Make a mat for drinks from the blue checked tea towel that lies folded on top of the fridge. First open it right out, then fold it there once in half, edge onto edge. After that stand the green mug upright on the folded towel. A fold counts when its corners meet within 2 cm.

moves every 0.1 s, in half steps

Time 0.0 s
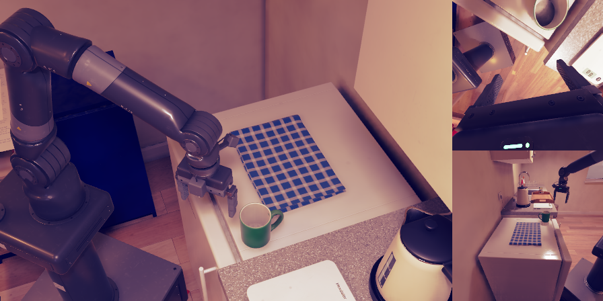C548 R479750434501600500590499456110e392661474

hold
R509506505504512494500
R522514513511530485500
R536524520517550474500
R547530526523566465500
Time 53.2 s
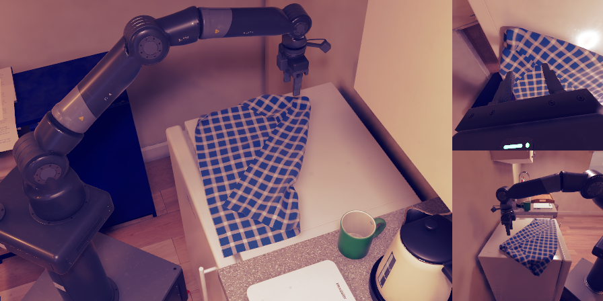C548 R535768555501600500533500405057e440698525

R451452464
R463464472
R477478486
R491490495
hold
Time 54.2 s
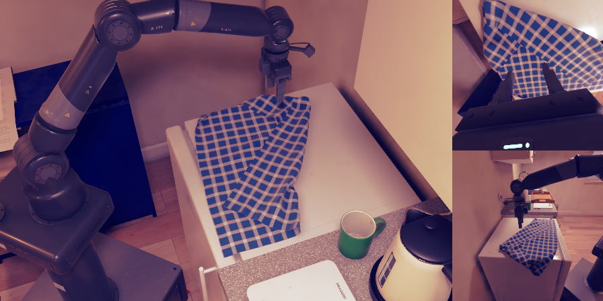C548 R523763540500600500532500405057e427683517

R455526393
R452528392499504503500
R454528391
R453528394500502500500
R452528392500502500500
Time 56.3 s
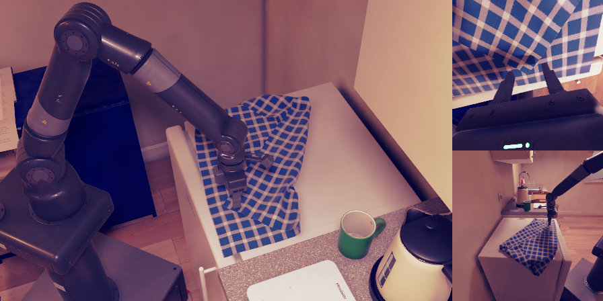C548 R492790470500600500526500404057e416670492

R496532506
R494538507500502500500
R495530504500502500500
R497518503
hold
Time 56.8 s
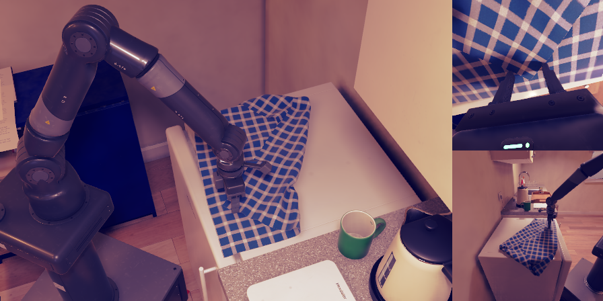C548 R491798472500600500525500403057e419672493

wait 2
R500500500
R500502500
R500504500
R500504500
R500504500
R500504500
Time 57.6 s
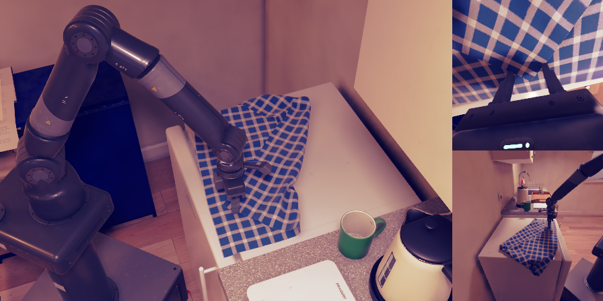C548 R491798472500600500525500403057e420672493

R500506500
hold
R500500500500500500497
R500500500500500500496
R500500500500500500509
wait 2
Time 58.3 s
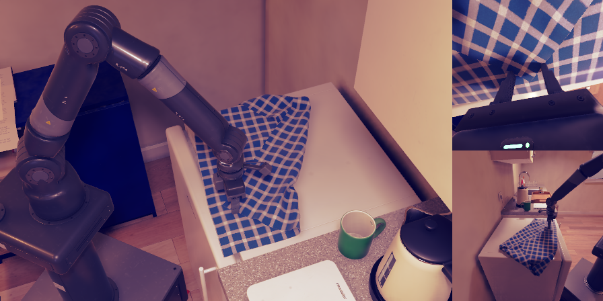C548 R491799472500600500525500403053e420673493

hold
hold
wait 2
R500500500500502500490
R500498500500502500490
R500500500500500500490
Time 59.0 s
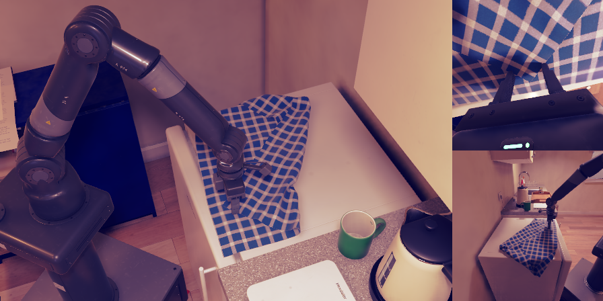C548 R491799472500600500524500403056e420673493

hold
R500500500500500500490
R500498500500500500490
R500500500500500500490
R500500500500500500490
hold
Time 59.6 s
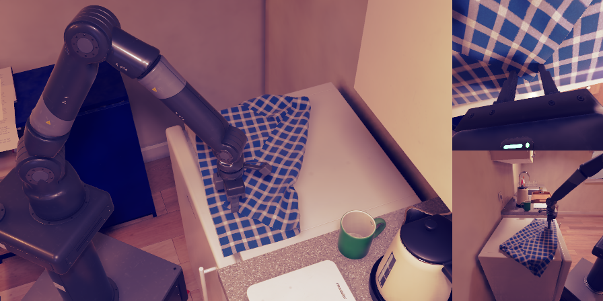C548 R491799472500600500524500403039e420673493

R500500500500500500490
R500500500500500500490
R500500500500500500490
R500500500500500500490
R500500500500500500490
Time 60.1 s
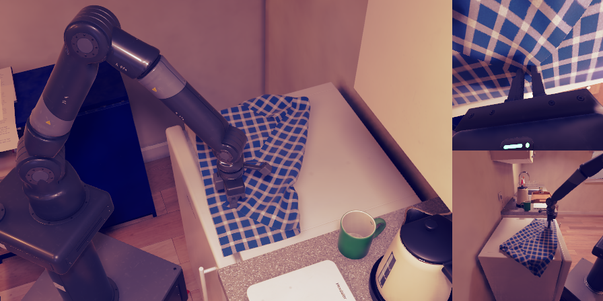C548 R491799472500600500524500403016e420673493

R500500500500500500492
R500500500500500500495
hold
hold
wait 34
R499486498
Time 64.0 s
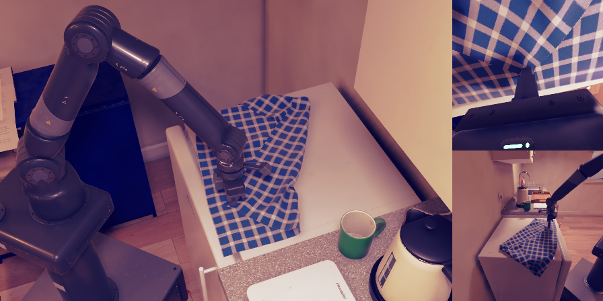C548 R491799472500600500524500403000e420673493

R500472500500500500540
R503466503500500500540
R506470509498500501540
R506478510498500501540
R506486510500500500540
